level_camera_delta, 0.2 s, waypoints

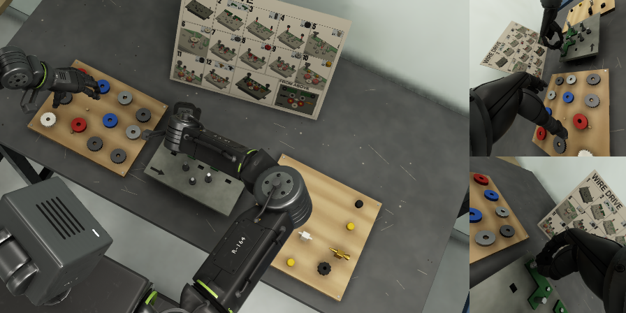R -34 1296 576, -3 100 0, 9 0 100, 23, tips 13 22 104, 20 58 105, 6 59 105, -8 36 47, -18 35 43. L -283 1252 614, 0 100 0, -95 0 -30, 81, tips 13 10 103, 18 -89 104, 3 -90 105, -11 -90 102, -24 -88 86. Base. Camera 1396, 7 93 36, 100 -8 0

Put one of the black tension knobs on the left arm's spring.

R500500499499553500485t501505499i500497499m500497499r500500500l501499501 L500500500t500500500i500500500m500500500l500500500 B500500500
